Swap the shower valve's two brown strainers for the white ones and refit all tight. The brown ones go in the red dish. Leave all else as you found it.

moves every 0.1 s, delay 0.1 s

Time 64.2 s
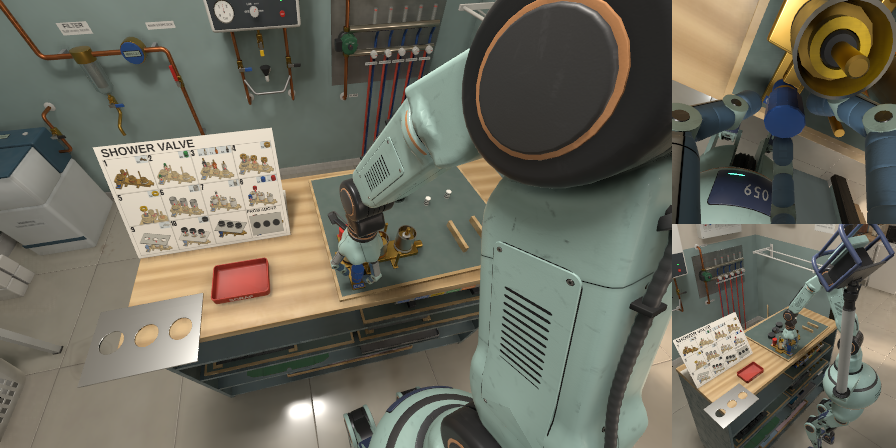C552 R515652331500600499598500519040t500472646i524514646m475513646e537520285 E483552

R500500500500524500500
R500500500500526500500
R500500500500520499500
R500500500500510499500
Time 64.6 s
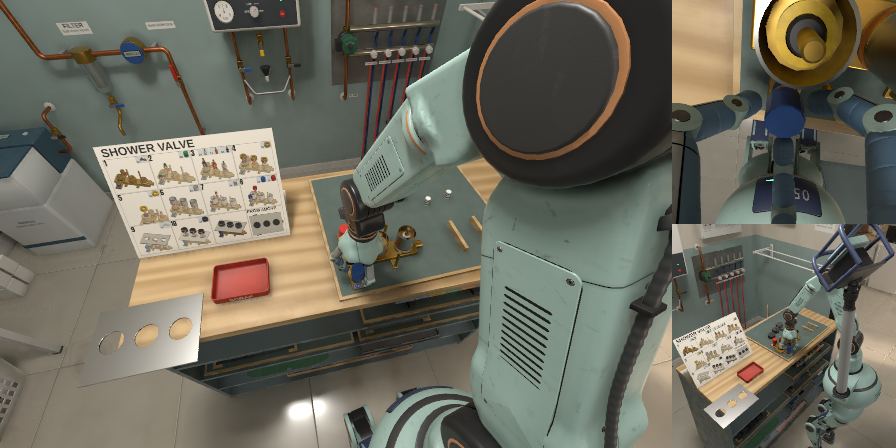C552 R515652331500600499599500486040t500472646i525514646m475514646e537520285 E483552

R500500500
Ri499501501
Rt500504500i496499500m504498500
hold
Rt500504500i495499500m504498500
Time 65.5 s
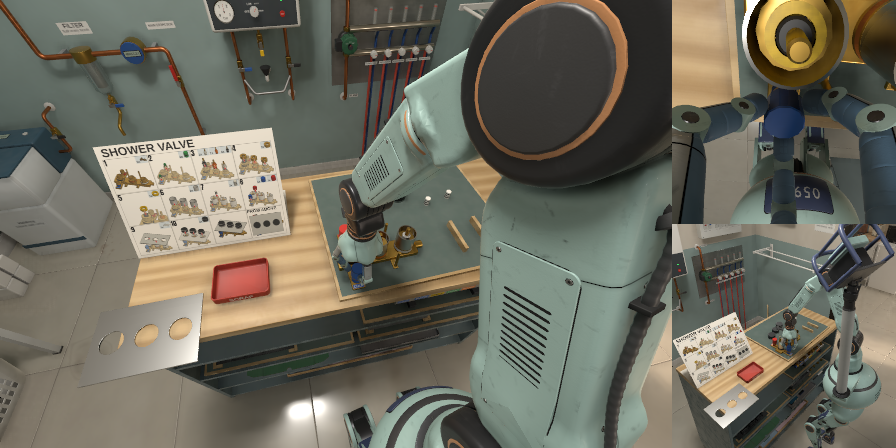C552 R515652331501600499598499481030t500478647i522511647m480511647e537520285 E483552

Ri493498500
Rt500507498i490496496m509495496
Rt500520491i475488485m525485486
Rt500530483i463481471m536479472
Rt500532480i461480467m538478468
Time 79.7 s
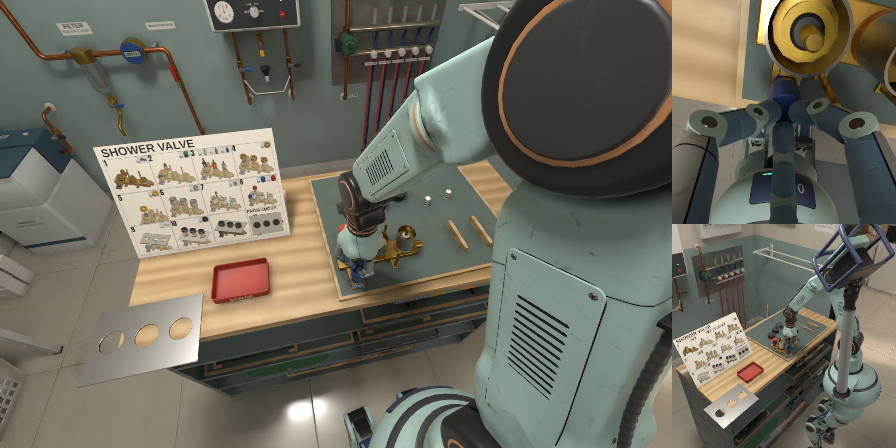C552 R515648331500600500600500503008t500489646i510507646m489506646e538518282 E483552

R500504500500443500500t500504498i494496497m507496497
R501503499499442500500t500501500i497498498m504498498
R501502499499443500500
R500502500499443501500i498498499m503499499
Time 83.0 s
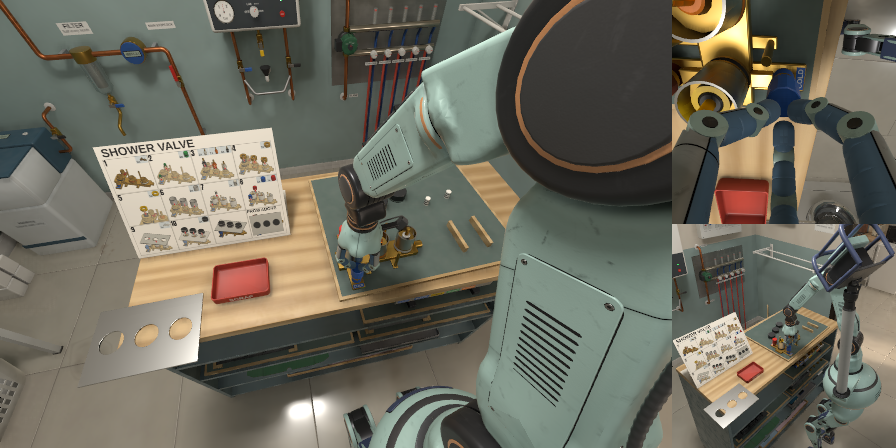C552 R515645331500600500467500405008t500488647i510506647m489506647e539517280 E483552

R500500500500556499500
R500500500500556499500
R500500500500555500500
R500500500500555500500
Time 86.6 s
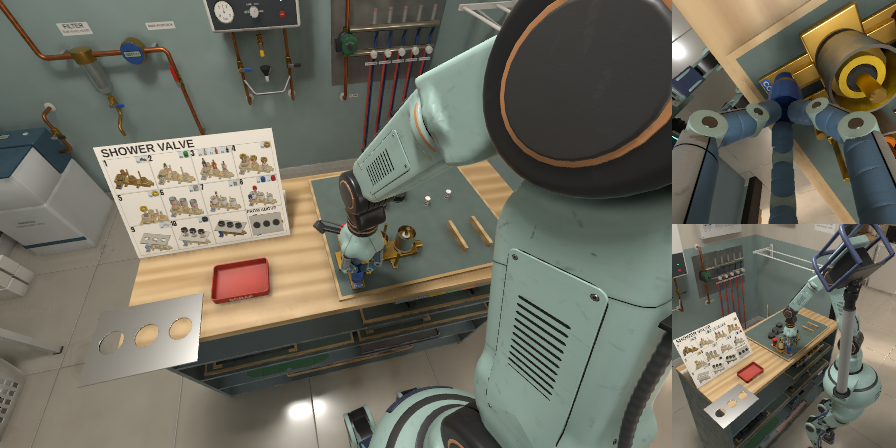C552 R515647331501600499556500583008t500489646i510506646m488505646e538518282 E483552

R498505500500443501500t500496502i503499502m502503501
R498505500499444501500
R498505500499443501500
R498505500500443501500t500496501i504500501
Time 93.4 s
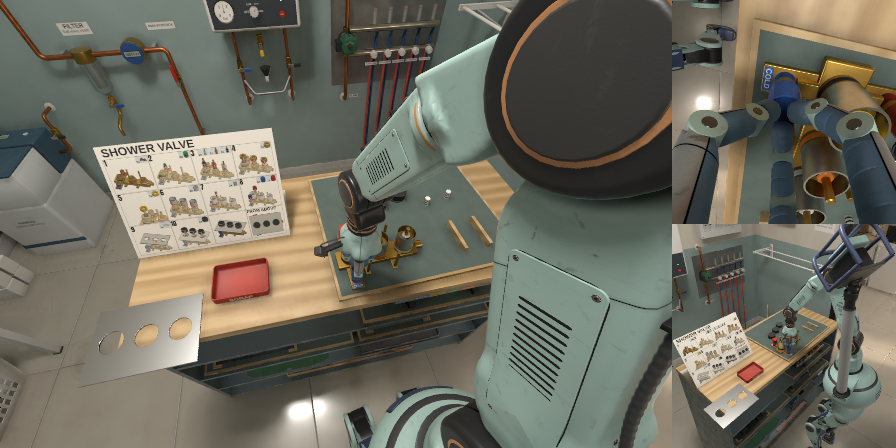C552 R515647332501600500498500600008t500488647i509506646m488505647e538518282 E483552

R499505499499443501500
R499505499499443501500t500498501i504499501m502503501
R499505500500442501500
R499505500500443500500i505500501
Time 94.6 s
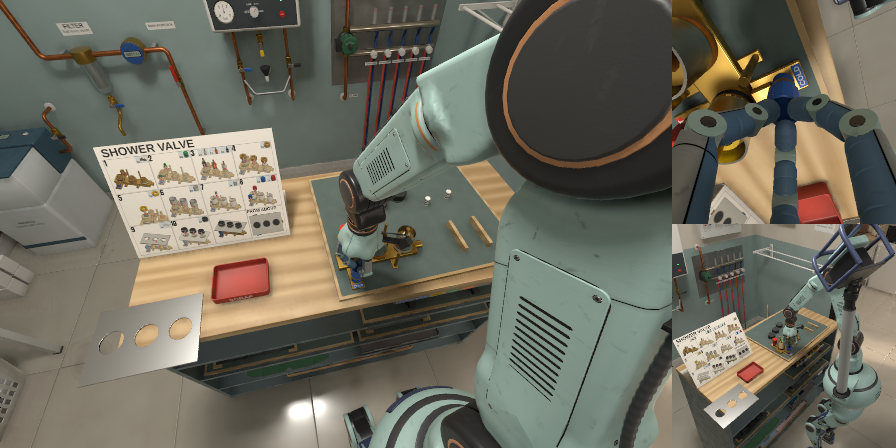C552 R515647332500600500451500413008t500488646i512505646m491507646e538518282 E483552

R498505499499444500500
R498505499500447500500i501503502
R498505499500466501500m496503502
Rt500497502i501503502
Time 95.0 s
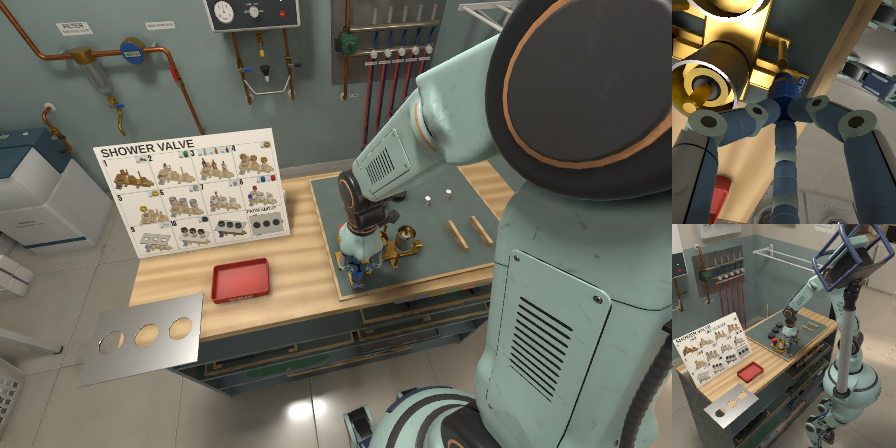C552 R515647331501600500515500401008t500488646i512506647m491507646e538518281 E483552

R499505500
R499505500499499500500i501503502m496502502
Rm496502501
Rm495501501
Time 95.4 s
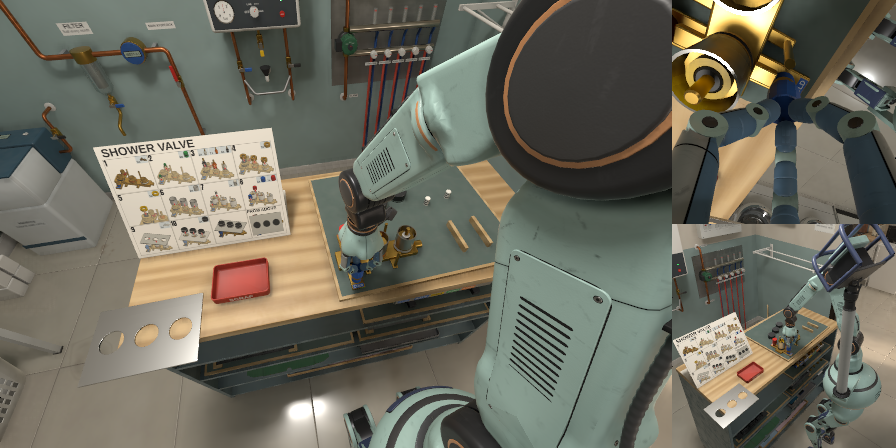C552 R515647332500600500520500402009t500488647i511506647m490507647e538518282 E483552

R499504499i501502501
R499498499
R499491500500504500500
R499491500500523500500t500499500i500501500m501499500
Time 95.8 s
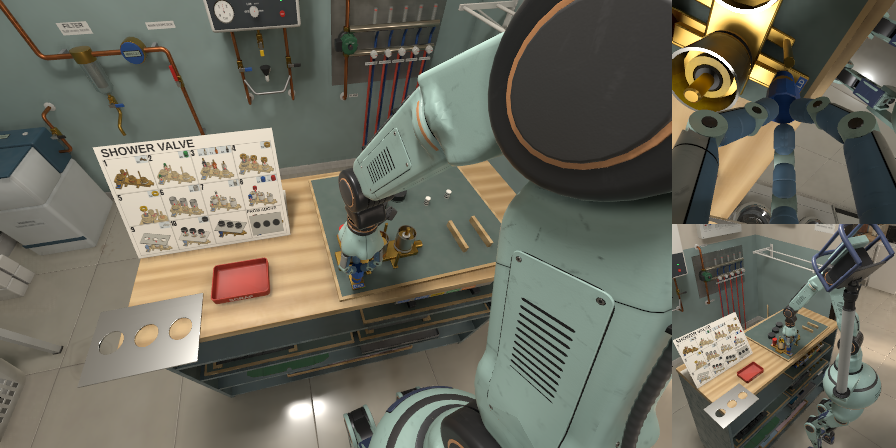C552 R515646331501600499519499402013t500486648i512508648m486508647e538517281 E483552

R500496500500543500500t500502499i499499499m503498499
R500500500500553500500
R500500500500554500500t500502499
R500500500500556499500i500499500
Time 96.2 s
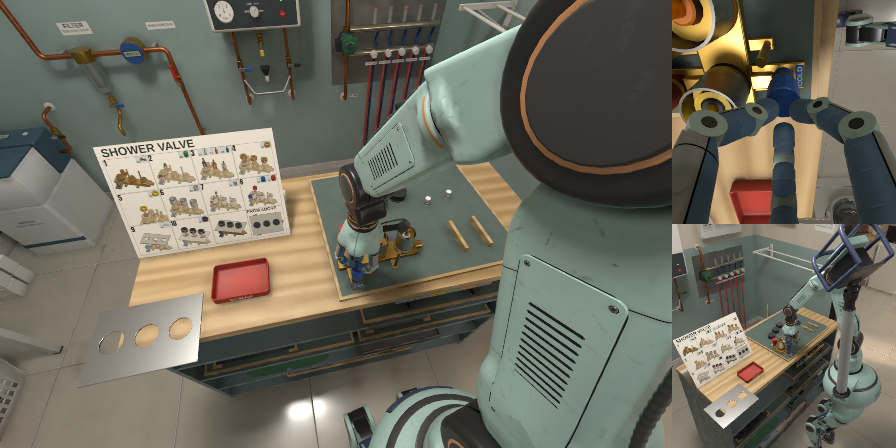C552 R515644331500600500448500415010t500487647i511507647m488507647e539517279 E483552

R500500500500556499500
R500501500500555500500
R500500500500556500500
R500500500500556499500
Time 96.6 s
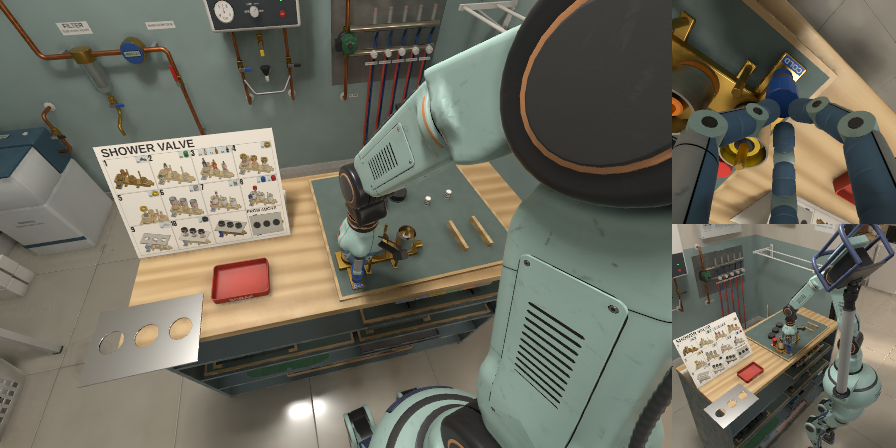C552 R515644331500600500404500471009t500488647i511506647m489506647e539517279 E483552

R500500500500555499500
R500501500500555500500
R500500500500555500500
R500500500500555499500
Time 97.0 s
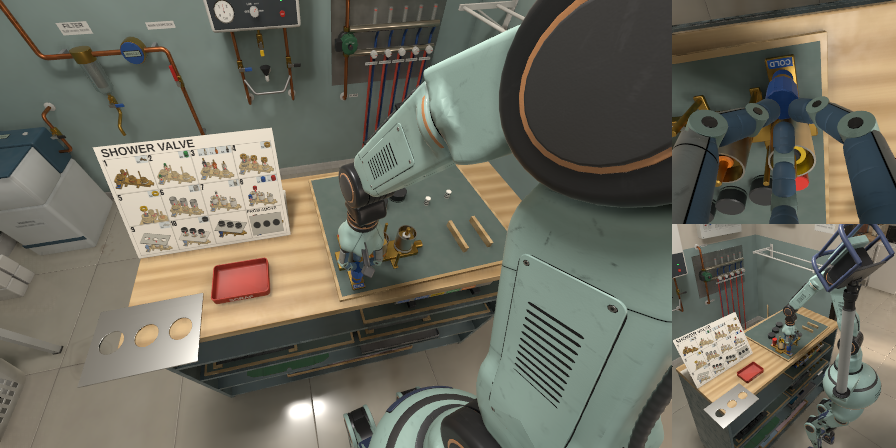C552 R515644331500600499414500551009t500488647i511506647m489506647e539517280 E483552

R500500500500556499500
R500500500500555500500
R500500500501556500500
R500500500501556499500
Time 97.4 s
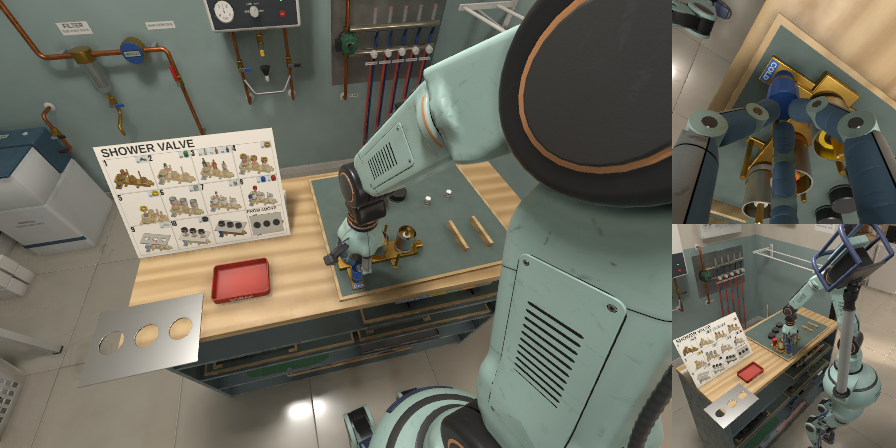C552 R515644331500600500491500600009t500488647i511506647m489506647e539517279 E483552

R500500499500555500500
R500500500500555500500
R500500500500555499500
R500501500500556499500
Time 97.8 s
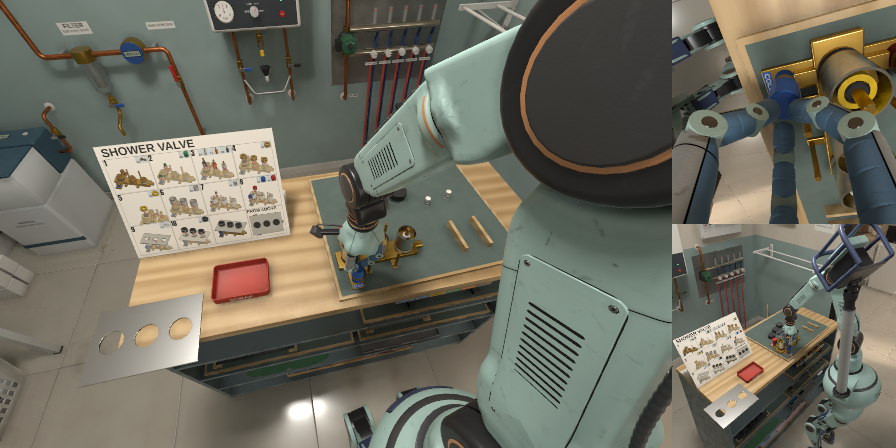C552 R515644331500600499560500580009t500488647i511506647m489506647e539517279 E483552

R500501500500555500500
R500500500501555500500
R500500500501554499500
R500500500500555499500
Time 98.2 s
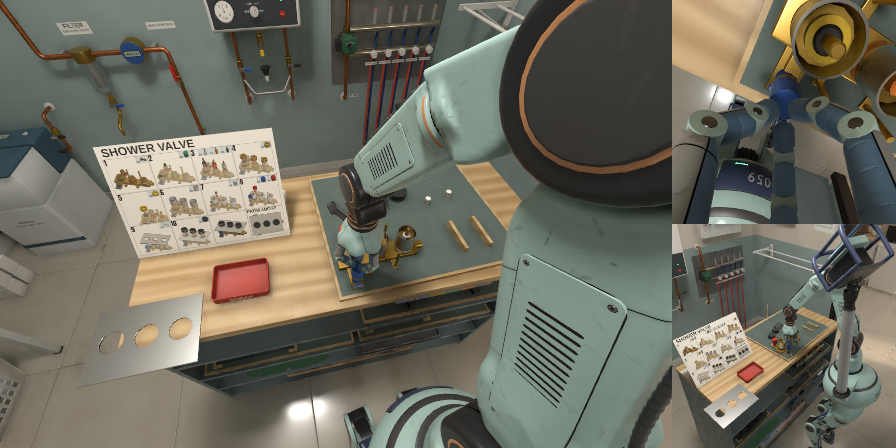C552 R515644331500600500600500510009t500488647i511506647m489506647e539517280 E483552

R500500500500555500500
R500500500500556500500
R500501500500552499500
R500508500500532499500
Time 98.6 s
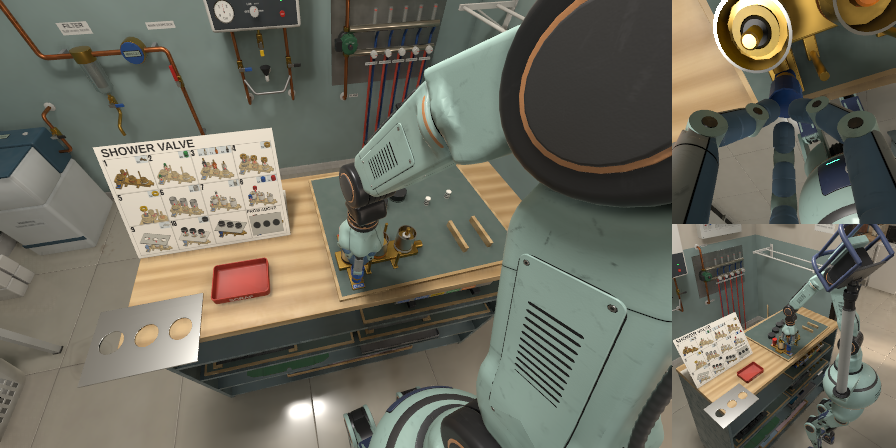C552 R515644331500600499575500434009t500488647i511506647m489506647e539517280 E483552

R500513499500509500500
R500510500500480500500
R500505500500458500500
R500505499500449501500
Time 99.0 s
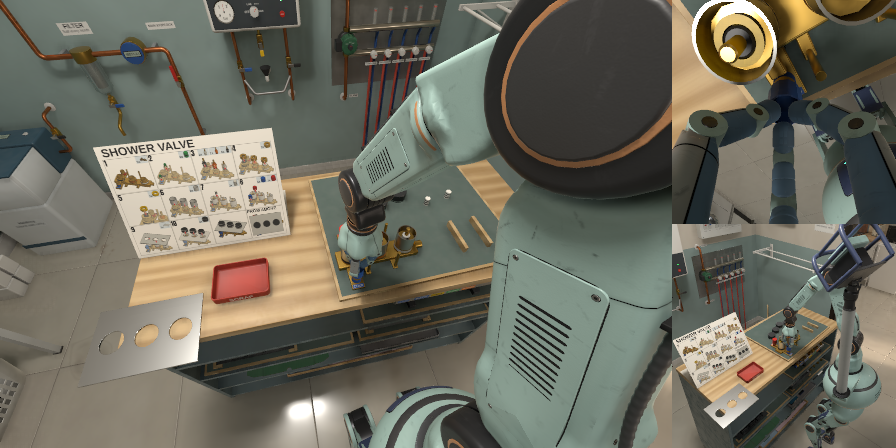C552 R515647332500600500577499436008t500488646i510507646m489506646e538518282 E483552

R500505500500447501500
R500505500499447500500t500499501
R499504500499447500500t500498501i502498501m501501501
R499504500499446500500
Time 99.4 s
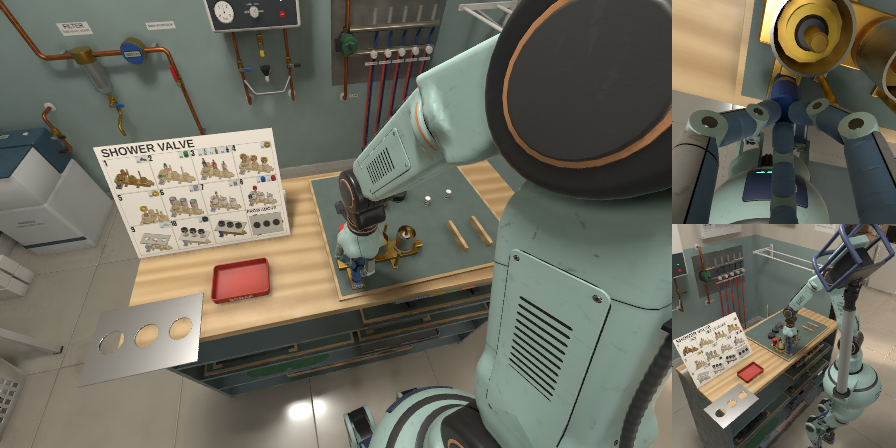C552 R515647332500600500600500508008t500489646i510508646m488506646e538518282 E483552

R500505500500446501500
R499505500500447501500i503498501
R499505500499447500500i503498501m501501501
R498505500499445500500
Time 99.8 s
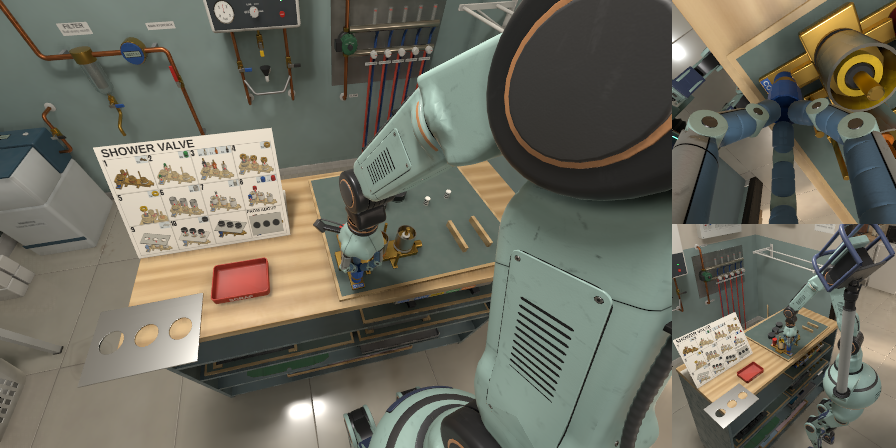C552 R515647331500600500565500576008t500488646i510507646m489506646e538518282 E483552

R498505500499447501500t500497501i503498501m501502501
R498505500499447501500i504498501
R498505500499446501500
R498505500500447501500t500498501
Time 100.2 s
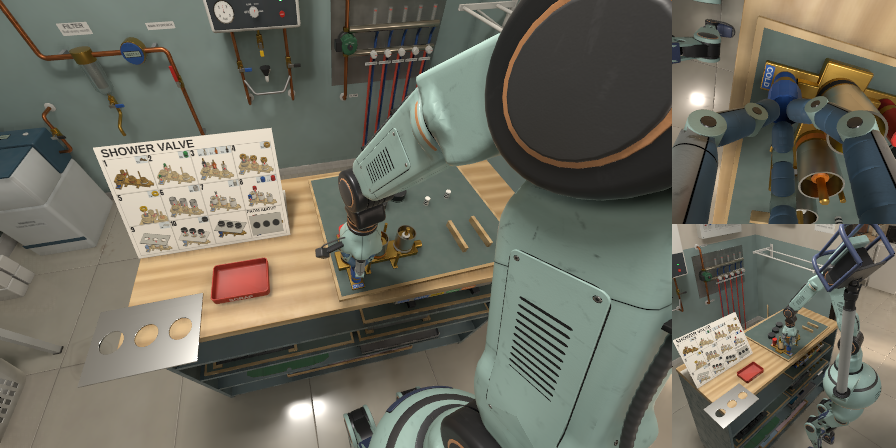C552 R515647332501600500492500600009t500487646i511505646m488505647e538518282 E483552

R498505499499446501500m502503500
R498505499499447501500i502501501
R499505499499447501500m503504500
R499505500500447500500i502502501m502503501
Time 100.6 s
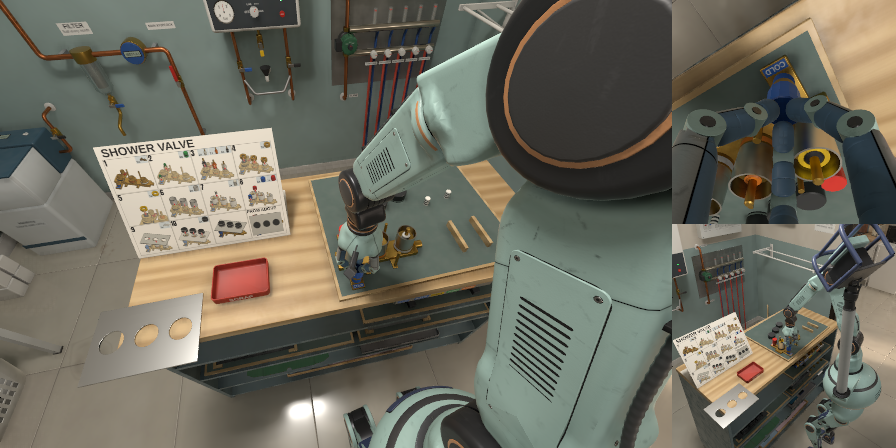C552 R515647331500600500424500565008t500487646i511505646m490506646e538518281 E483552

R499505500500446500500
R499505500499447501500m500502501
R499505500499446501500t500499501i502502502
R499505500499446501500i502503502
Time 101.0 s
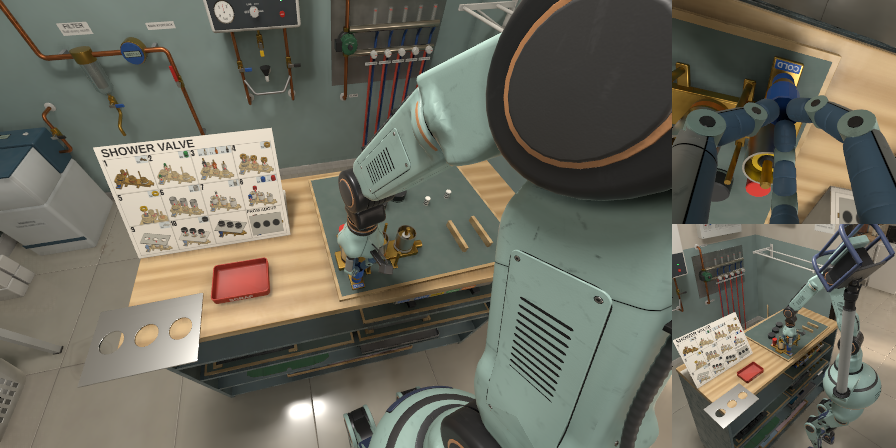C552 R515647331500600500400500492008t500487646i511505646m491506646e538518281 E483552

R499505500500447501500
R499505500500447501500m499502501
R498505500500450500500
R498505500499469500500i502504502m498502502
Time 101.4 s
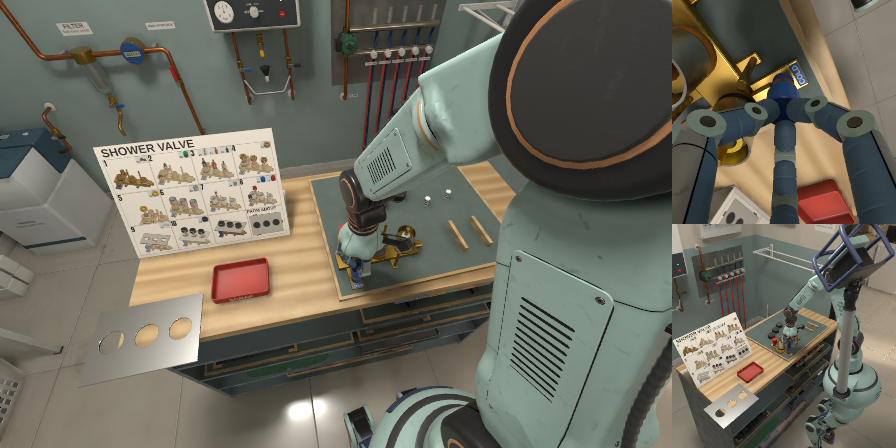C552 R515646331501600500441500419008t500487647i511505646m491506646e538517281 E483552

R498505500499488500500
Rt500500502m497502502
hold
R499504500i502505501m496502501
R498499499t500499501
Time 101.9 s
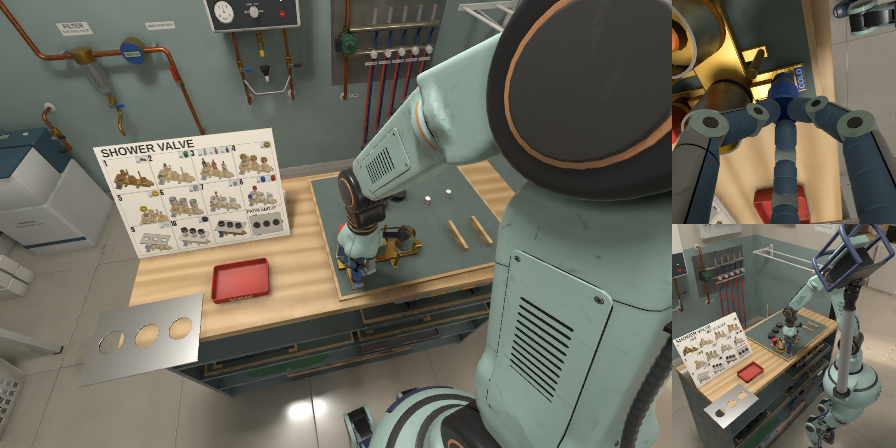C552 R515646332501600500450500413008t500488647i511506647m491507647e538518281 E483552

R498493499t500494501i505505501m492503501
R499493500500499501500t500482499i513506499m486507499
Rt500485499i511504499m488506499
Rm492504499
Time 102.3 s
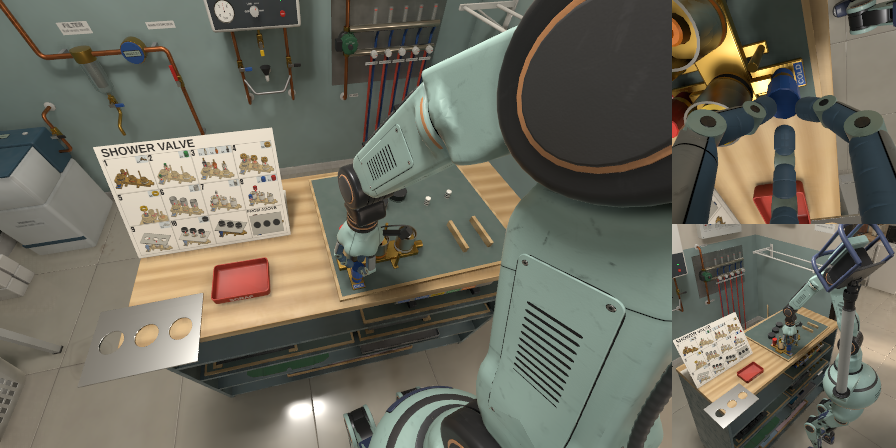C552 R515644331500600500450500413029t500477648i519512647m481512647e539517280 E483552

Rt500498499
hold
R500501500
R500506500
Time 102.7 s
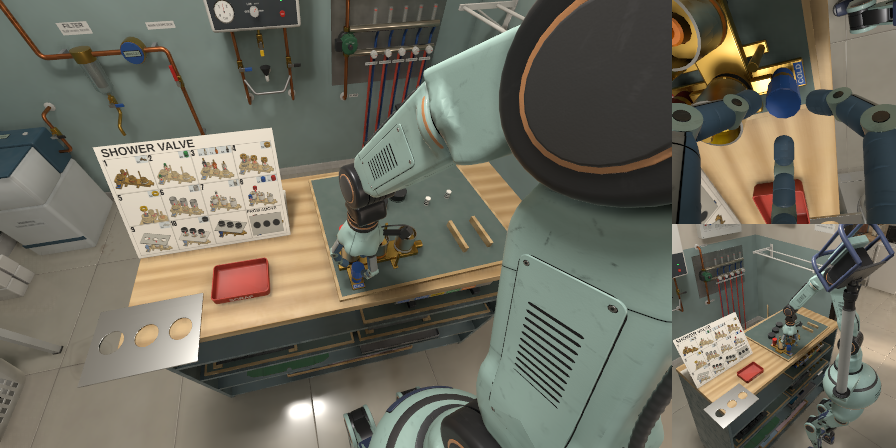C552 R515644331500600500451500413040t500472647i524514647m476514647e539517280 E483552

R500511500
R500514500
R500513499
R500508499
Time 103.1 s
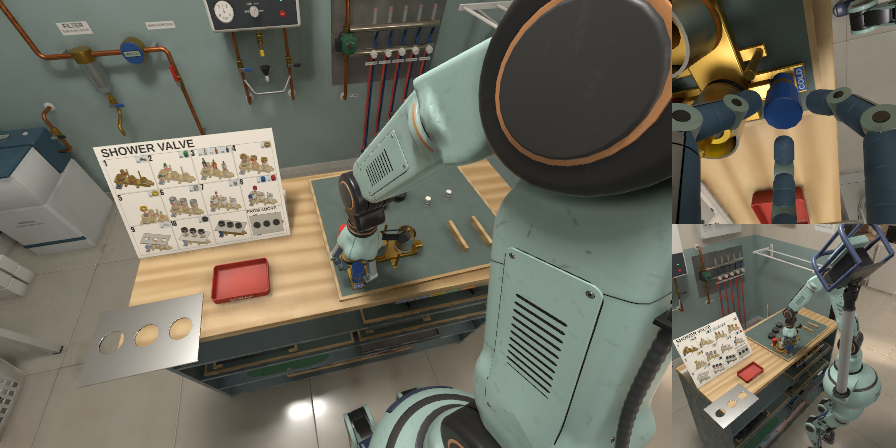C552 R515649331500600499451500413040t500472647i524514647m476514647e538518282 E483552

hold
hold
Rt500505500i495497500m504498500
hold
Rt500505500i495497500m504498500
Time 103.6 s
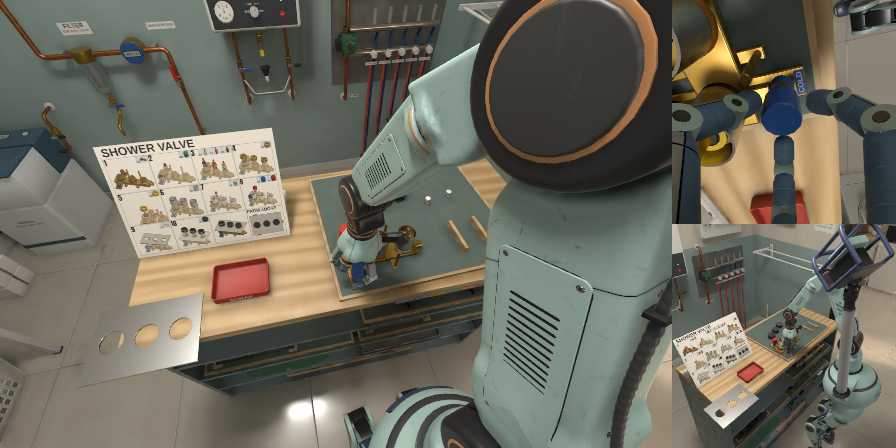C552 R515650331500600500451500413038t500473647i524514647m476514647e537519284 E483552

Rt500499500i495497500m504497500
Rt500499500i495497500m504497500
R500500500i499500499m504497500
Ri500500499m502499500
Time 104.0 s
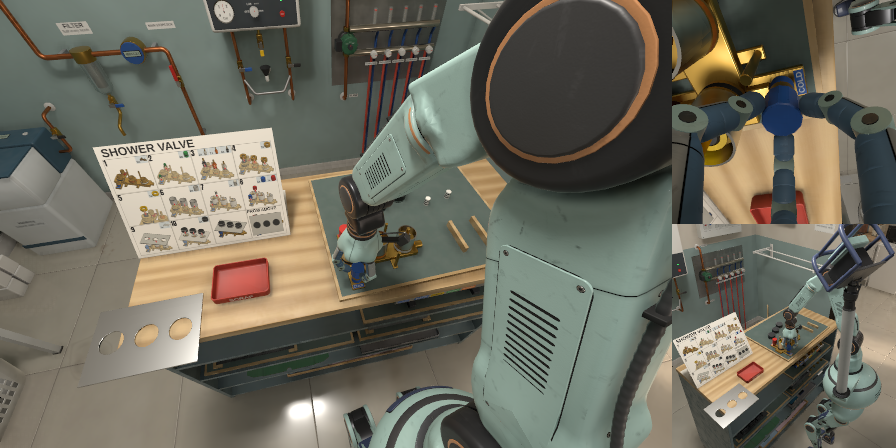C552 R515650331500600500451500413030t500475647i519511648m481511647e537519284 E483552

Rt500506498i492495496m506497497
Rt500510496i486492494m511494494
Rt500509497i487493495m510494495
Rt500509497i486492494m511494495
Ri487492494
hold
R500501501
R500502501
Rt500509496i486491493m512493494
Rt500510496i484490492m513492493
Rt500512495i483489491m515491492
Ri482489490
R500500501
R500498501
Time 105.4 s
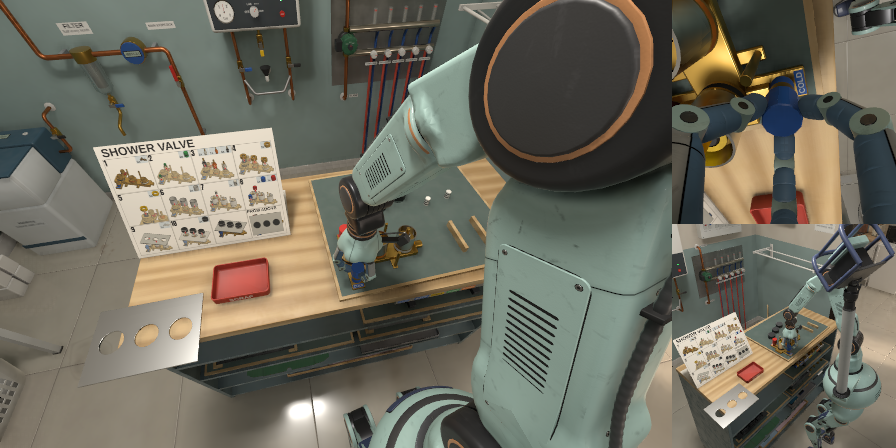C552 R515650331500600500451500413026t500477646i517511647m483510646e537519284 E483552

R500497501
R500497501
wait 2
R500500501
R500502501
hold
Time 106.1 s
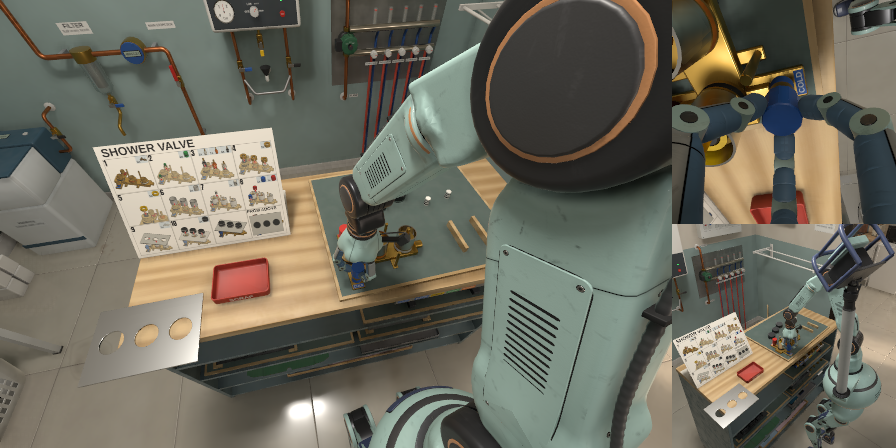C552 R515650331500600499451500413026t500477646i517511647m483510646e537519284 E483552

hold
Rt500509496i486491493m511493494
R500501501t500503499i495497498m504497498
Rt500499500i501500500m499501500
Rt500497500i503501500m497502500
Rt500495500i504502500m496502500
hold
Rt500499500
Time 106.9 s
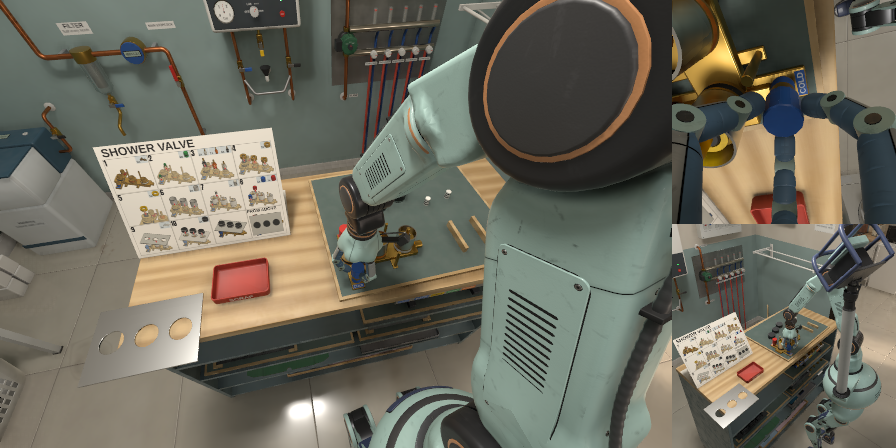C552 R515650331500600500451500413033t500474646i520513647m480512646e537519284 E483552

Ri503501500m497501500
R500499500
R500491500
R500483500t500499500
R500484500
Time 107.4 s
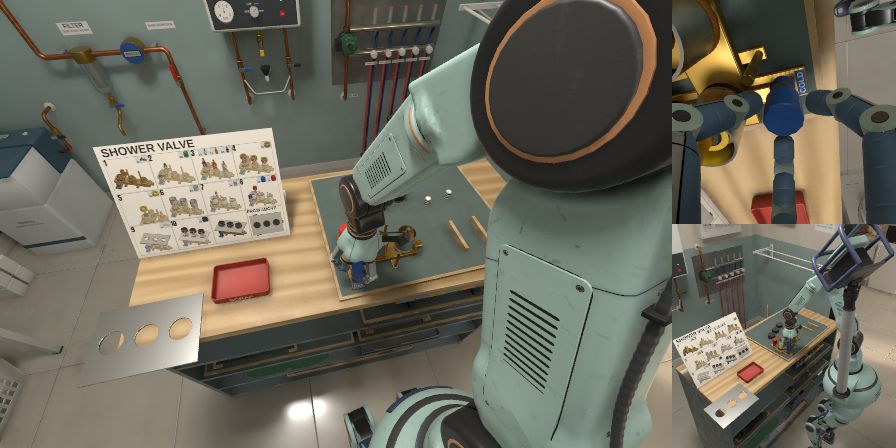C552 R515649331500600500451500413039t500473646i524514647m477514646e538518283 E483552

R500490500500503500500t500505500i494496499m505497500
R500496500500520500500t500511500i489493499m510494500
R500499500500538499500t500511500i489494499
R500500500500546499500t500508500i493496500m507496500
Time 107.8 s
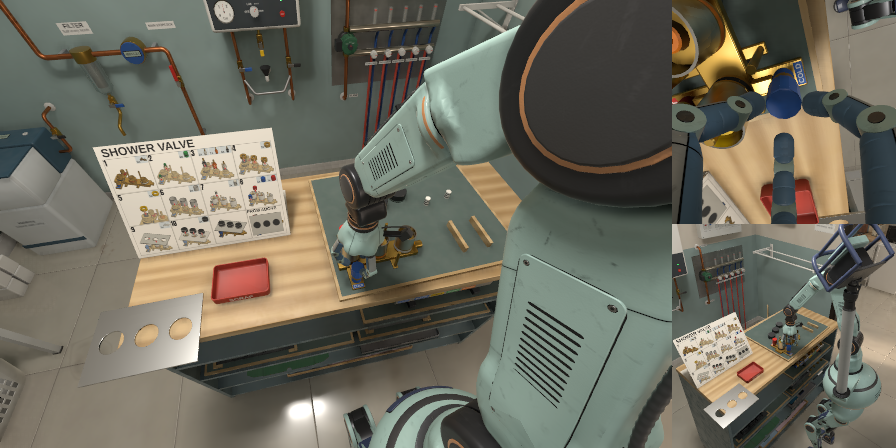C552 R515644331500600500440500420029t500477646i520511647m480511646e539517279 E483552

R500500500500547500500t500508496i489494494m512494494
R500500500500547500500t500503500i497498500m504498500
R500500500500547500500t500509496i489493494m511493494
R500500500500548500500t500518490i478487484m522487484
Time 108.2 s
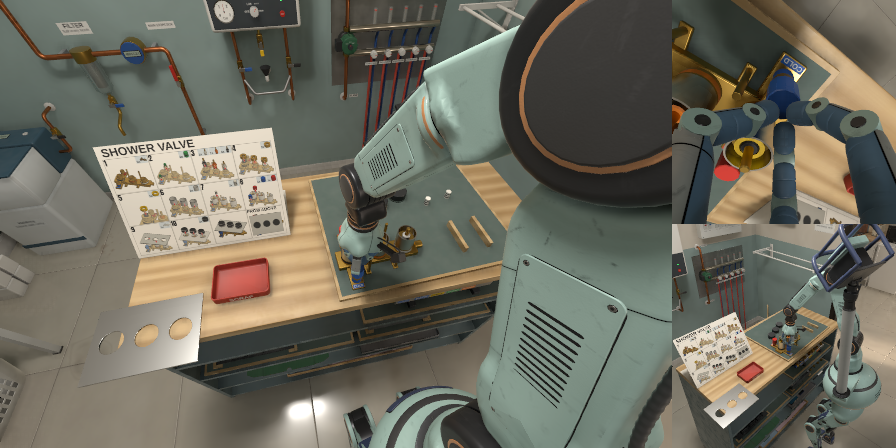C552 R515644331500600500403500477006t500487644i509505644m491505644e539517280 E483552

R500500500500547500500t500501500i498499499m502499499
R500500500500548500500t500508496i488494492m513494492
R500500500500548500500t500498501i500501501m500501501
R500500500500547499500t500507497i489495494m511495494
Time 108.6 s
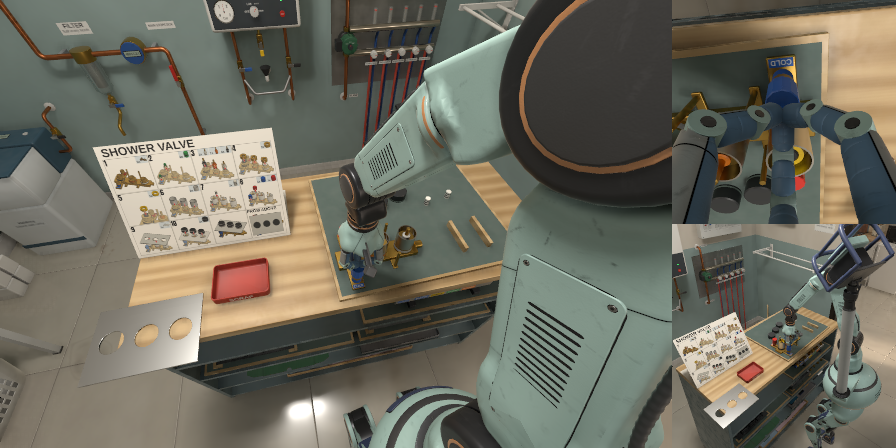C552 R515644331500600500412500547000t500491644i506502643m494503643e539517280 E483552

R500500500500546499500t500495503i505504503m495503503
R500500500500547500500t500503499i496499498m504498498
R500501500500545500500t500497502i504504503m495503503
R500504500500528500500
